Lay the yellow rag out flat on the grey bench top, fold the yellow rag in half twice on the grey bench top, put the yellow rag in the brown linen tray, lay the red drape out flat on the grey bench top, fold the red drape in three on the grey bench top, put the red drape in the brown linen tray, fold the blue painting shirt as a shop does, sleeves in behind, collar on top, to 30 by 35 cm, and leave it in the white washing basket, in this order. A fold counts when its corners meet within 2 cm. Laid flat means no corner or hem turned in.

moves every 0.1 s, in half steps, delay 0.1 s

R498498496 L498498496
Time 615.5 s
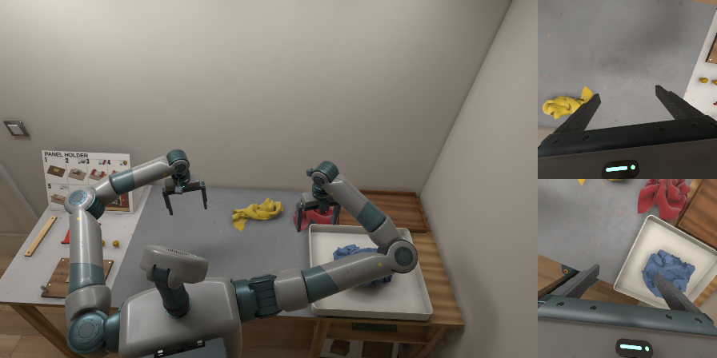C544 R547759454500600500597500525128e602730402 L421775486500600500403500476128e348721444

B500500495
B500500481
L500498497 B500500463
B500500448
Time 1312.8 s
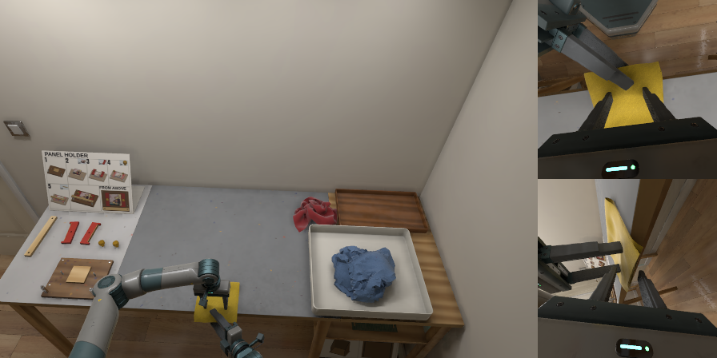C544 R448834402439529574499593463050e526850284 L452833410500600500400500504070e369778395

R495466506
R499468501
R500476500
hold
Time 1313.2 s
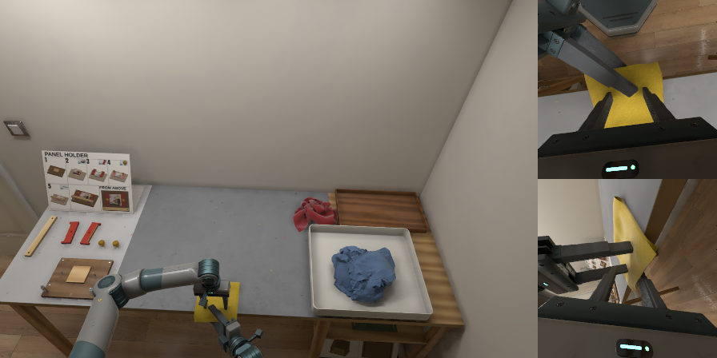C544 R448830403439529574499593463050e525851288 L452833410500600500400500504070e369778395

hold
hold
hold
R500502497500498500484
R501504496501498501500
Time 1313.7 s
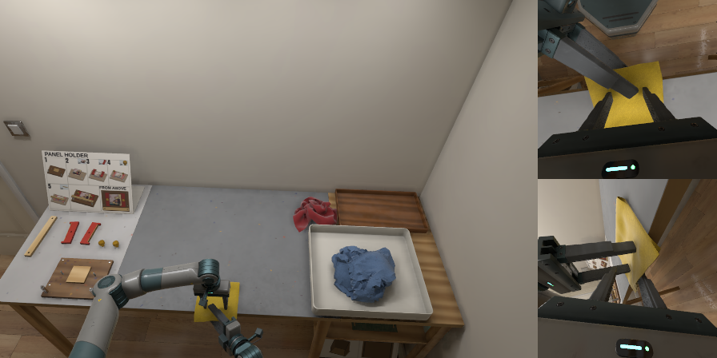C544 R448829403439529574499593463049e524851288 L452833410500600500400500504070e369778395

R501506496
hold
hold
hold
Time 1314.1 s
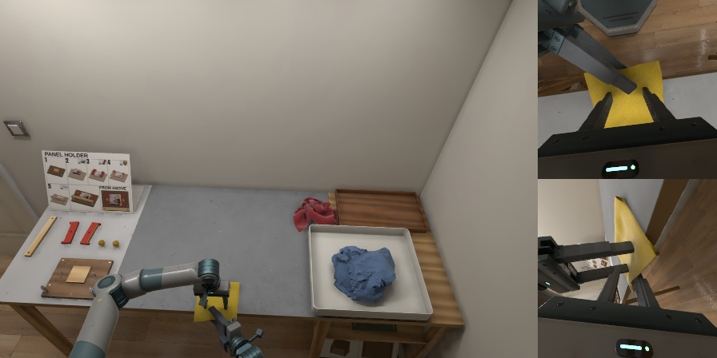C544 R448830402439528574498593463034e526850287 L452833410500600500400500504070e369778395

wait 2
R497506497499500501485
R494514495497500500500
R494514495
hold
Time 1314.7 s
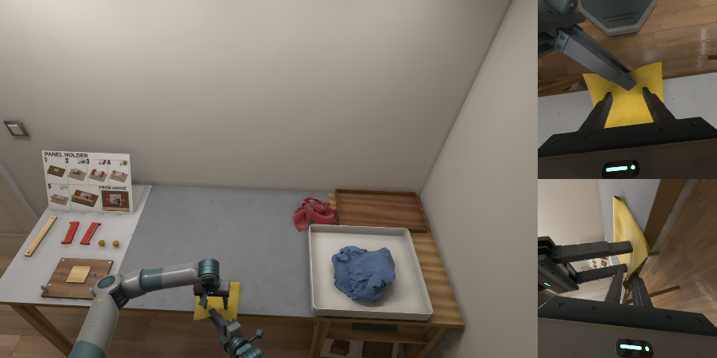C544 R448831402438529573498593462019e526850286 L452833410500600500400500504070e369778395

hold
hold
hold
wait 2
R501502496503500500490
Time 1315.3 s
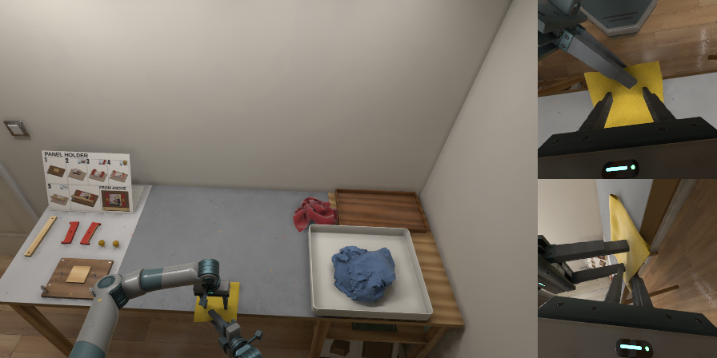C544 R447832402439529573498592462019e526850286 L452833410500600500400500504070e369778395

R503506494503502500500
hold
hold
R501500499
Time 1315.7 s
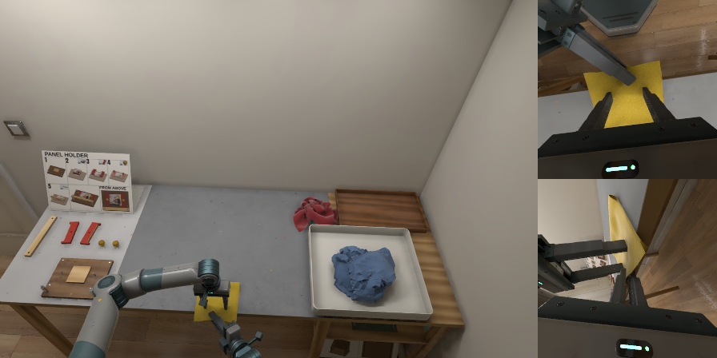C544 R448833401439528574498593463008e526850284 L452833410500600500400500504070e369778395

hold
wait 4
R500500497500500500495
R500500497499498499500
hold
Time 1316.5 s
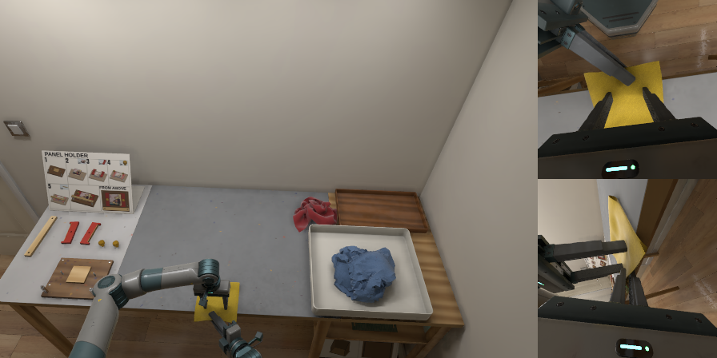C544 R448832401439528574498593463005e526850284 L452833410500600500400500504070e369778395

hold
hold
hold
hold
hold
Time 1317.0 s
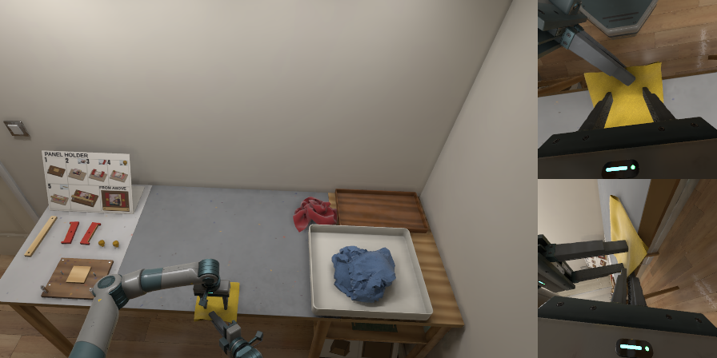C544 R448832401439528574499593463005e527850285 L452833410500600500400500504070e369778395

hold
R500504494 L497484497500500500490e496478507
R500502494e488502495 L496464499500500500490e492452512
R500498494 L489432503500500500490
R500492497496500499500 L482406508499498499490e478404518
R501484501490502499500 L465398514498496496500
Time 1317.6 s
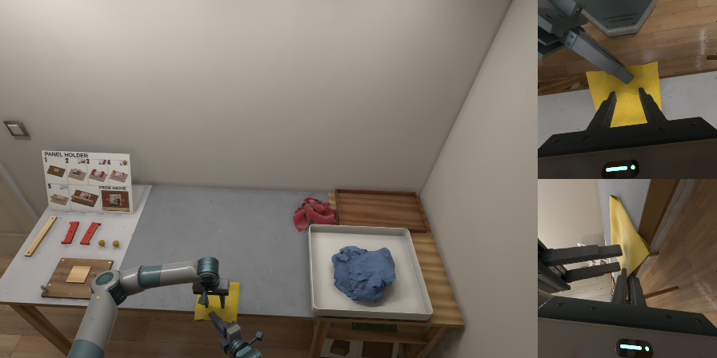C544 R448832401439528574499593463005e526851284 L451829410500600500400500504053e368772397

R503472508483502501500 L449400521498494493500
R504462514475500501500 L429412525498490490500
R504454520469500501500 L418420525499490489500
R504450522465500500500 L415426522499488489500
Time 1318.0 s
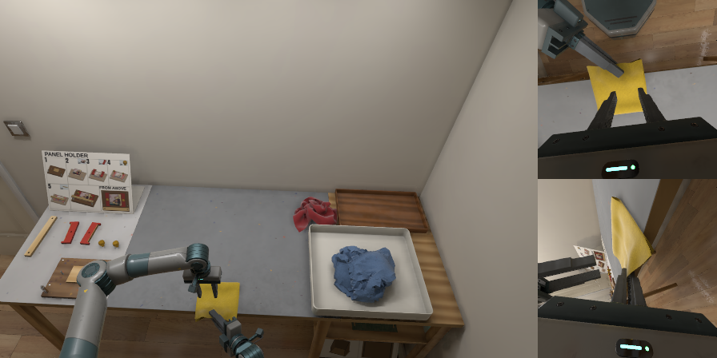C544 R449828403439535571498589454005e522851294 L442811414504600500400504500050e356758397

R503448524462500500500 L420430517498490490500
R506446527459500501500 L427436512500490492500
R510444528459498501500 L434442510500492494500
R513442528459496501500 L442450507501492496500e447470478
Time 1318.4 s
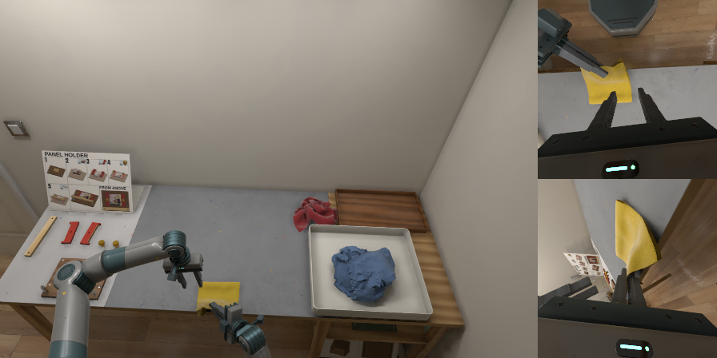C544 R449820407438549562497577436005e519847317 L429800417510600500401510495050e343754393

R513438528459494501500e512436657 L448454504503494497500
R515436528459494501500e539420654 L455456502506494497500
R520436529459496501500e564406650 L458460502506496497500
R524434530459498501500e577394638 L461462505506494497500
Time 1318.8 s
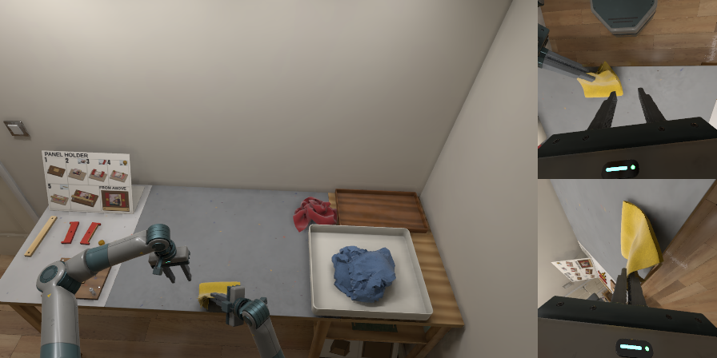C544 R451811412437561547499560420005e523836342 L421793418512599502401512491050e335749389

R528432531459500501500e581386625 L462464503506494497500
R533424535460504502500e578376614 L459462503507494498500
R536416541462510500500e576370601 L456460504508494497500
R537414539466518502500e573374583 L458458505508492497500
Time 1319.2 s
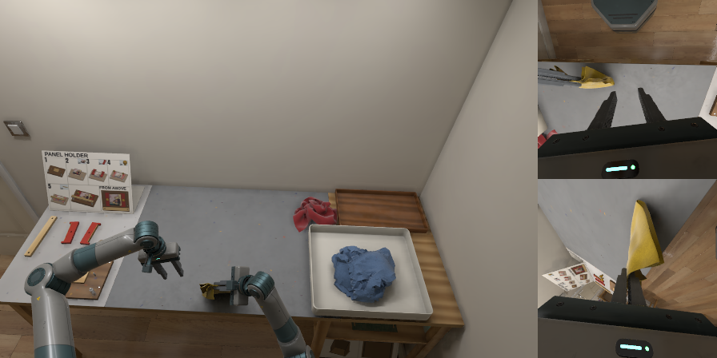C544 R455800418437570533498541409005e536817361 L414787419514599506402514488050e329747386

R538418535470526503500e572382563 L462460506507492495500
R538426526475532504500e566398544 L469464507507492495500
R536434519478534504500e560410533 L473470506506492497500
R536440514479534505500e552420523 L478474504506494497500
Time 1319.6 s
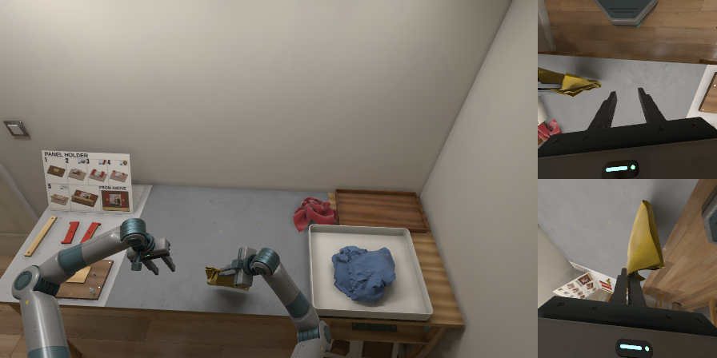C544 R462787423440575529484525404005e547799370 L408781420516598511403517485050e324744382

R535446513479534505500e549424517 L479478502506494497500
R535450513480536507500e545428513 L480480504506494497500
R535452513482536505500 L483482504
R535456513482536505500e533440508 L486484504503496497500
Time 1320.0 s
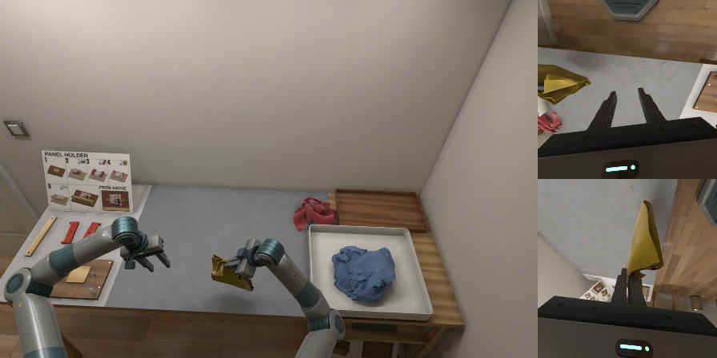C544 R467779426444577532465513407005e555787373 L404778421517598514404520482050e320743380

R536458517482536505500e533438508 L487484502503496497500
R538462518483538504500 L489486501
R539462517485538505500 L490486499
R541464518486538504500e523450502 L492486500
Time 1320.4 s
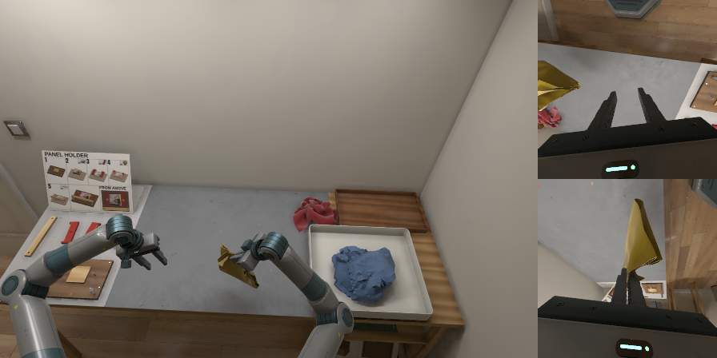C544 R472773428448578534449504414005e558779374 L403776422518597515404521480050e319743379

R545464519489540501500e530442500 L492486500
R546466520492540500500 L491488498
R548468522493540499500 L491490498
R546470523496540499500e521452498 L493490499
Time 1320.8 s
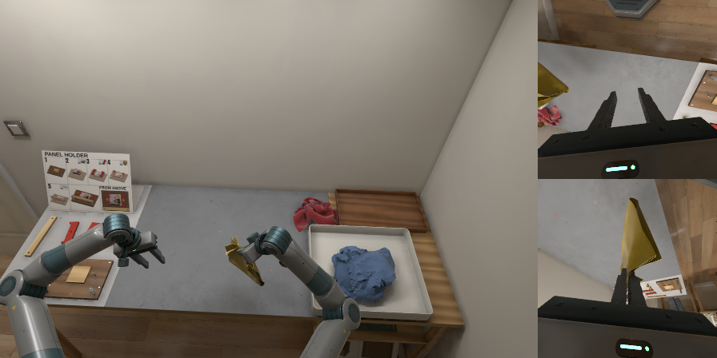C544 R480767432456580540429497429005e563769374 L401774422518597516404521480050e318742378

R546472523499542499500e527444494 L493492499
R548474522501542499500 L494492497
R546476520504542498500 L494492497
R548480522506540497500e517464494
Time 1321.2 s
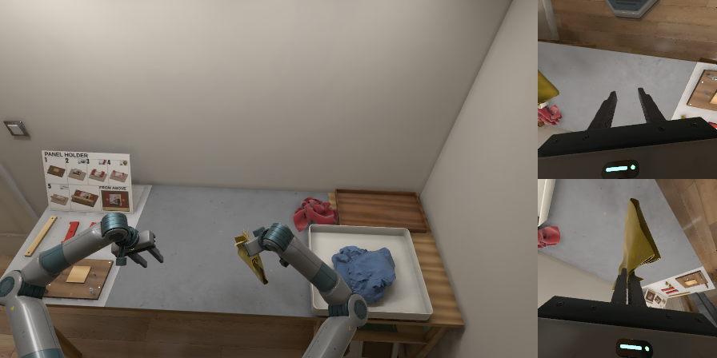C544 R487763436467581548415497448005e567762373 L400773422518597516404521480050e318742378

R545484525508540497500e519458491 L496496499
R538488521507532498500
R529492513504524498500
R516494506 L500498497
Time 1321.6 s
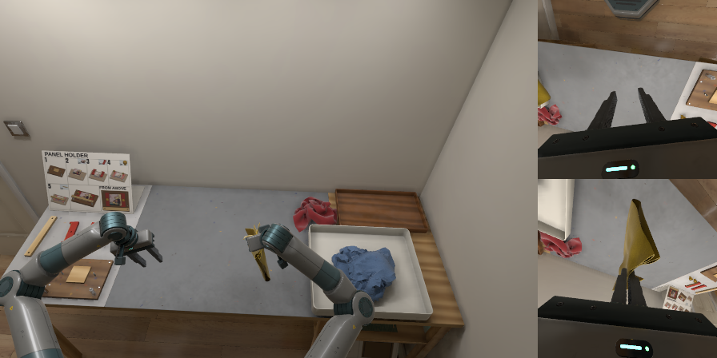C544 R494761440479580556406499466005e570756371 L399772423518597516404521480050e317741377

hold
hold
hold
hold
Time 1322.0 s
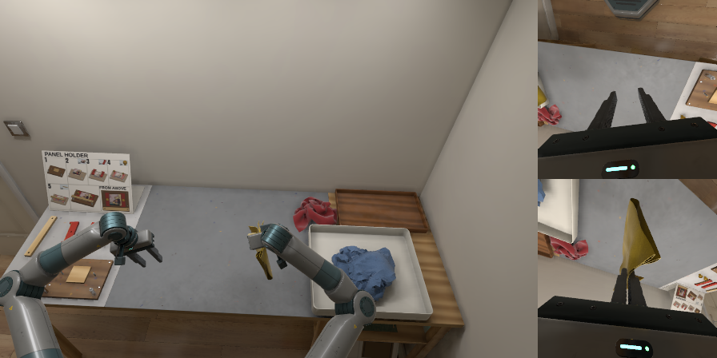C544 R496760441482580558405500470005e570756372 L399772423518597516404521480050e317741377

hold
hold
R501498496 L503498497
hold
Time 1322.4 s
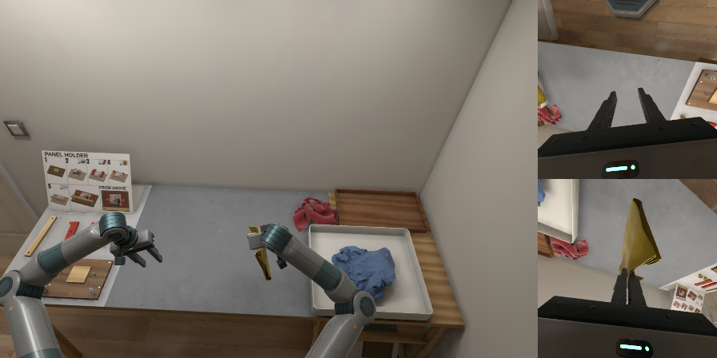C544 R496760441482580558405500470005e570756372 L399772422518597516404521480050e317741377

hold
hold
hold
hold
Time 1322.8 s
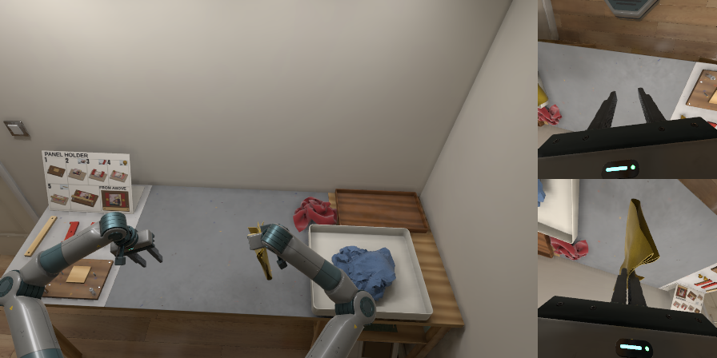C544 R496760441482580557405500470005e570756372 L399772422518597516404521480050e317741378

hold
hold
hold
hold
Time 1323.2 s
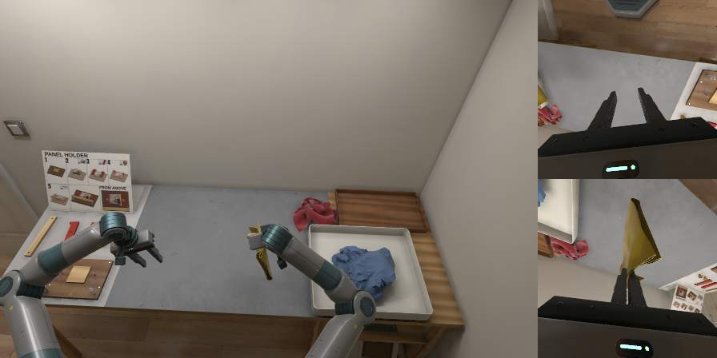C544 R496760441482580557405500470005e570756372 L399772422518597516404521480050e317741378

hold
hold
hold
hold
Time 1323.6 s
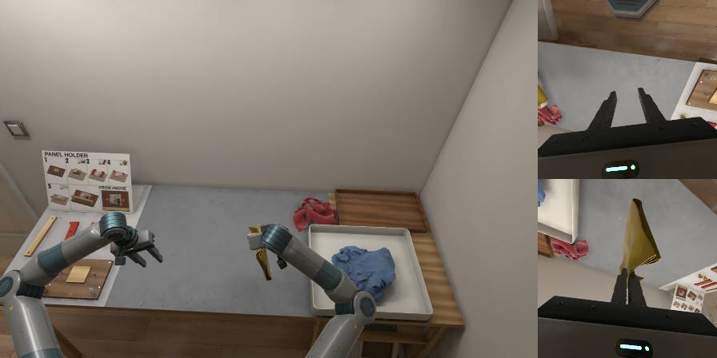C544 R496760441482580557405500470005e570756372 L399772422518597516404521480050e317741378

hold
B501499500
B505494500
B512485500
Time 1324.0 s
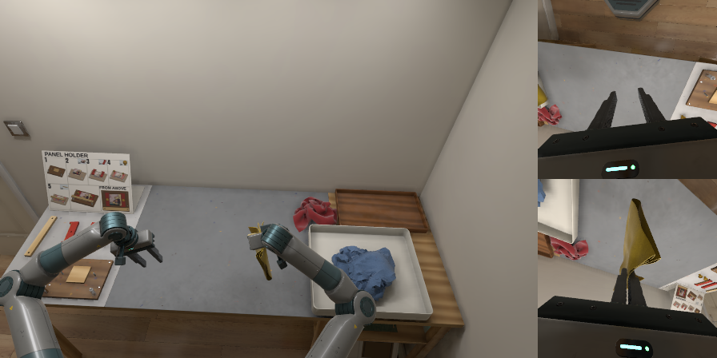C544 R496760441482580558405500470005e570756372 L399772422518597516404521480050e317741378

B519476500
B525469500
B530462500
R503498497501500501500 B535456500
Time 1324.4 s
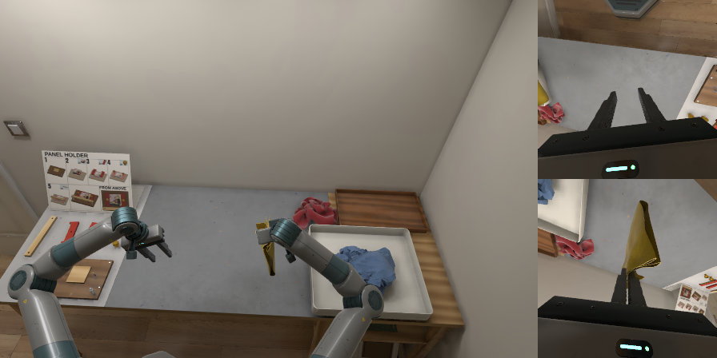C544 R505760448482580558405500470005e580756378 L409772429519597516404521480050e327741385

B538452501
B541450501
B542448500
B542448500
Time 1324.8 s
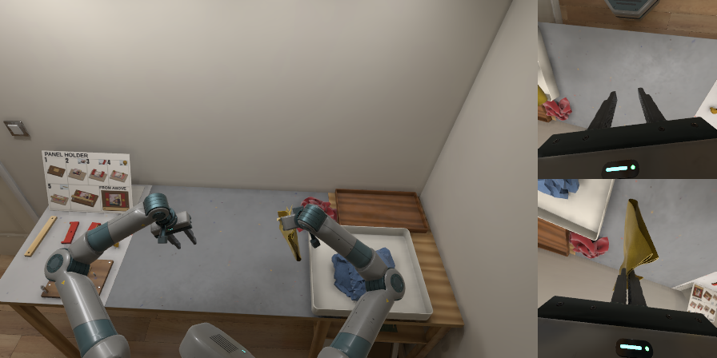C544 R529760465481579558405500470005e607756398 L433772446518597516404521480050e354741404

B540449500
B538452500
R498496496 B534457500
B530463500
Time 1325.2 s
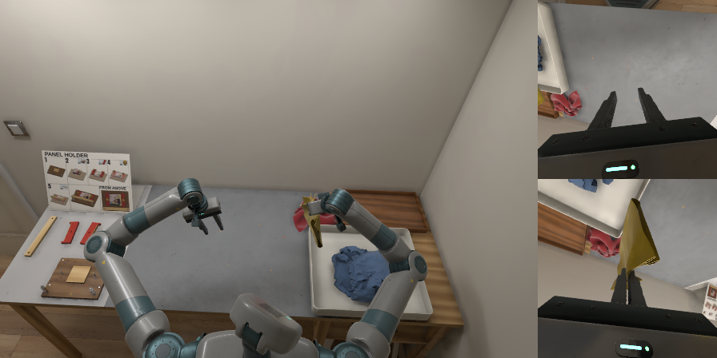C544 R552760481481579558405500470005e628756413 L456772462518597516404521480050e375741419

B525470500
B519477500
L496498496 B511485500
hold
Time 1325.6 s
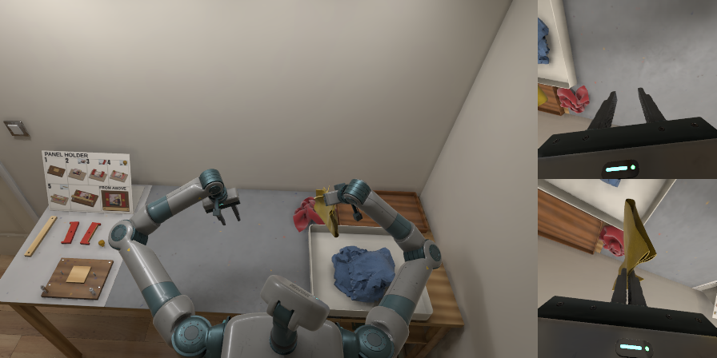C544 R565761490481579558405499470005e639756421 L468772472518597515404521480050e386741427

hold
hold
hold
hold
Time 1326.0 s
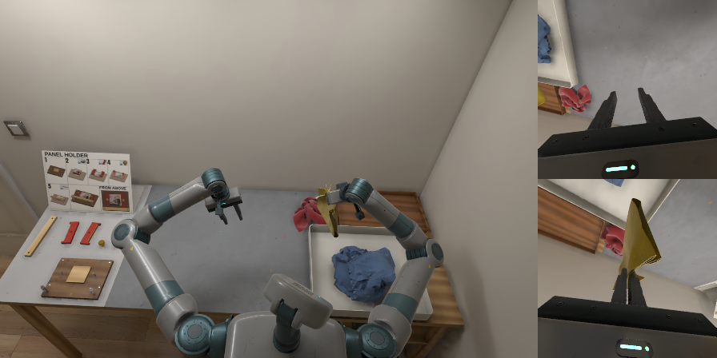C544 R564760489482579558405500470005e639756421 L468772471518597516404521480050e386741427

hold
hold
hold
hold
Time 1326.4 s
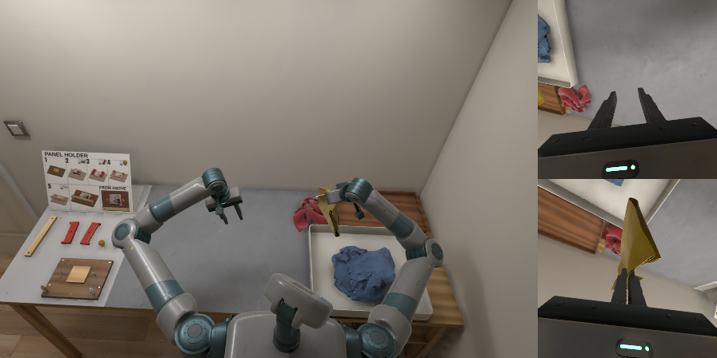C544 R565760490481579558405500470005e639756421 L469772472518597516404521480050e386741427

hold
hold
hold
hold
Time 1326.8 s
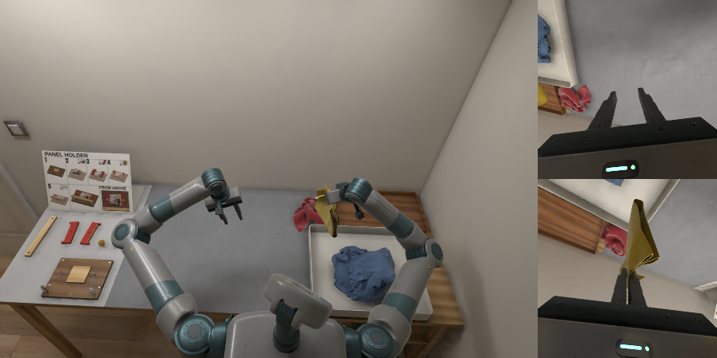C544 R565760490481579558405500470005e639756421 L468772472518597516404521480050e386741427

hold
hold
hold
hold
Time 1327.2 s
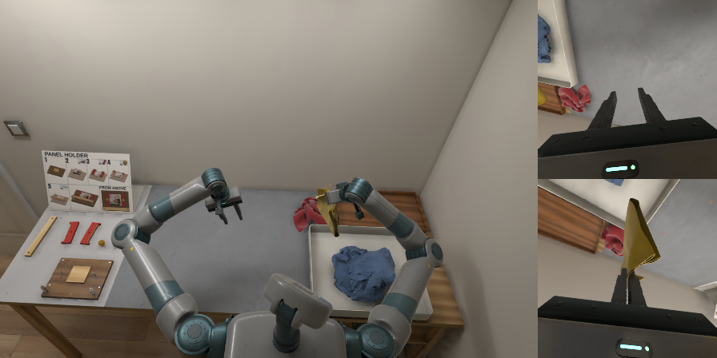C544 R565760490481579558405500470005e639756421 L468772472518597516404521480050e386741427

hold
hold
hold
hold
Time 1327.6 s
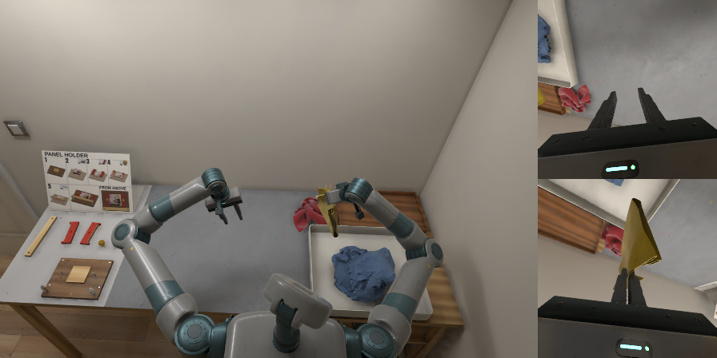C544 R565760490481579558405500470005e639756421 L468772472518597516404521480050e386741427

hold
hold
hold
hold
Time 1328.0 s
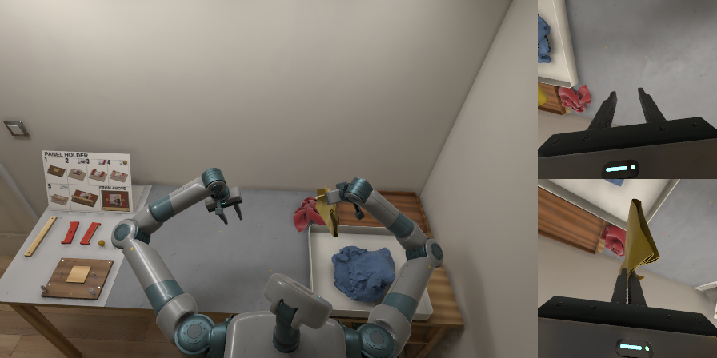C544 R565760490481579558405500470005e639756421 L468772472518597516404521480050e386741427

hold
hold
hold
hold
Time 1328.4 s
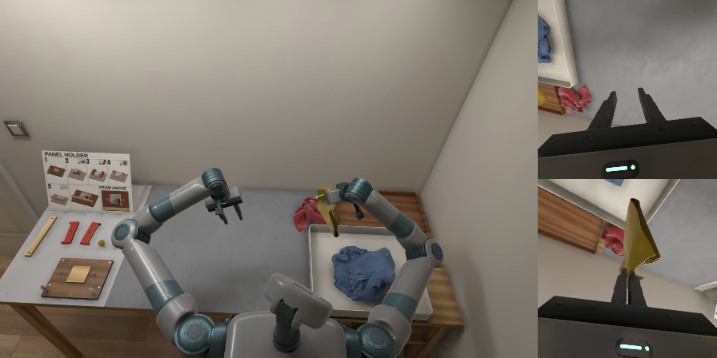C544 R565760490481579558405500470005e639756421 L468772472518597516404521480050e386741427

hold
hold
hold
hold
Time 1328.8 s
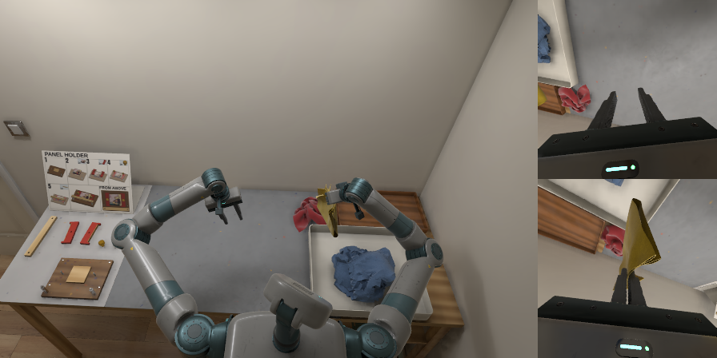C544 R565760490481579558405500470005e639756421 L468772472518597516404521480050e386741427

hold
hold
hold
hold
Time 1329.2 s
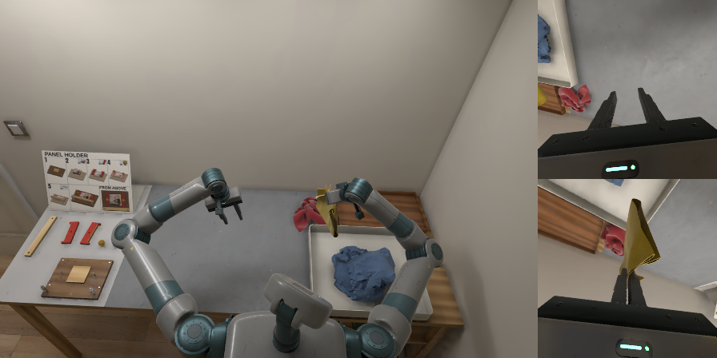C544 R565760490481579558405500470005e639756421 L468772472518597516404521480050e386741427

hold
hold
hold
R515498508500506500500
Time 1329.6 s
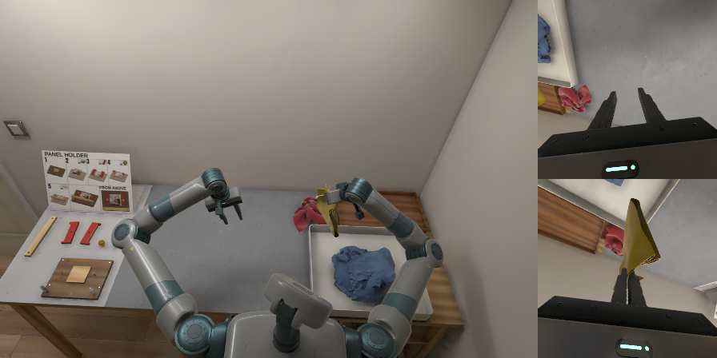C544 R565760490481579558405500470005e639756421 L468772472518597516404521480050e386741427

R531498523500512500500
R557500541500522500500
R578504557500530500500
R592508565500534500500
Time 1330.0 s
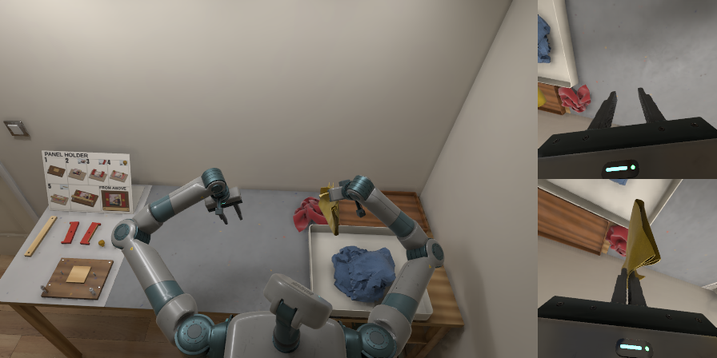C544 R572761496487580559402499479005e640755420 L468772472518597516404521480050e386741427

R598508568501534499500
R601510567501532499500
R604510564504528498500
R606512564504522498500
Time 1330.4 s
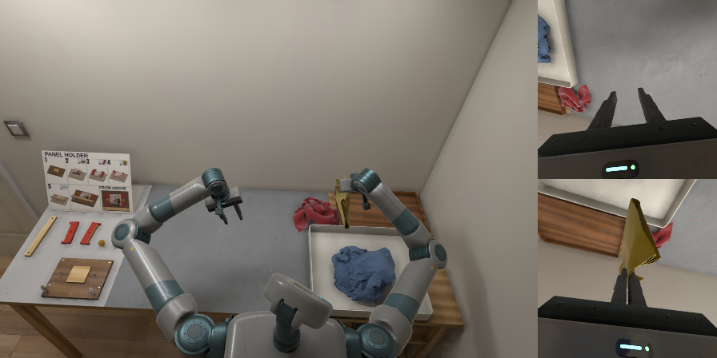C544 R588763507498580560400500497005e642755419 L468772472518597516404521480050e386741427

R609512564504516498500
R609512561503510500500
R606514556
R606514553
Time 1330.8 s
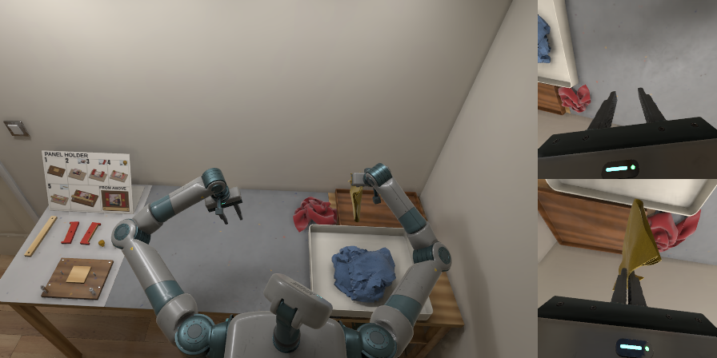C544 R603765516502579561400500503005e644755417 L468772472518597516404521480050e386741427

R609514553501502499500
R607512551
R606512550e497500506
R604514549
